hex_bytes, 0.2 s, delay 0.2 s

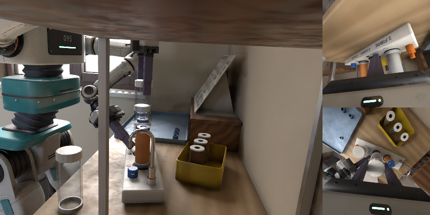R -51 115 782, 0 100 0, 35 0 -94, 58. L -94 324 822, 68 61 -42, 52 1 85, 0. Base. Camera 381, 1 21 98, 100 -5 0

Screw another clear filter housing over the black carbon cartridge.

80A7F68C9800800800A07800800800800800800FFF800800800
